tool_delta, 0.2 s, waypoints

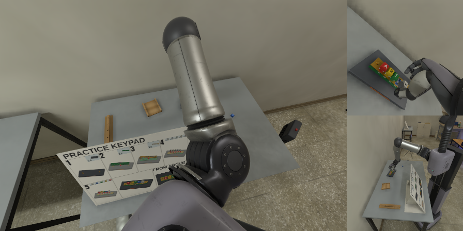R 135 621 485, 1 100 0, 7 -1 100, 15, tips 14 19 90, 14 58 92, 5 37 54, -9 35 49. Base. Head -50 60. Camera 676, 0 86 51, 100 0 0

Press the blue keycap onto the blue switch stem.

R465488491500500542501t500500500i499502500m500499506r501498505 B500500500
